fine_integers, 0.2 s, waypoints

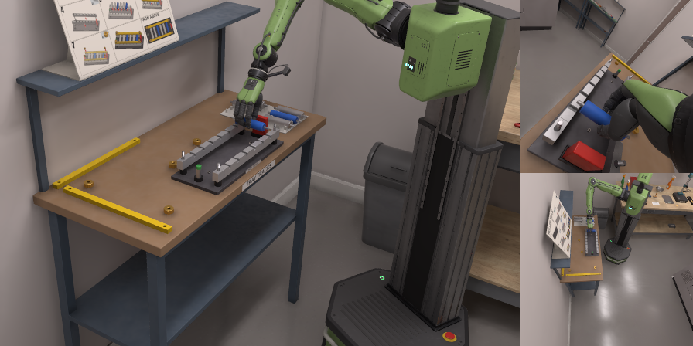R 452 -358 84, 3 2 -100, 85 52 4, 23, tips 15 27 124, 21 65 125, 4 65 125, -12 64 122. Base. Camera 1428 1275 964, -46 -74 -49, -86 51 5
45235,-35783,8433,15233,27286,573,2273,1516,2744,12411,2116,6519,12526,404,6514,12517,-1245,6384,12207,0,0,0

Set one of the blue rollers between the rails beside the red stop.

45082,-35656,8014,15407,27320,40,807,1536,4464,11920,2075,5547,12242,435,6158,12344,-1281,6120,12135,4,0,-2
